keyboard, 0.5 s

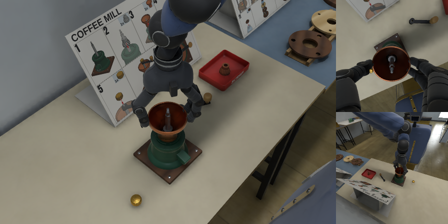R 1 699 570, 0 100 0, 96 0 26, 90, tips 0 -60 176, 15 53 178, -15 53 178. Camera 873, 0 77 64, 100 0 0

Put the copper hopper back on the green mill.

> f6 x15
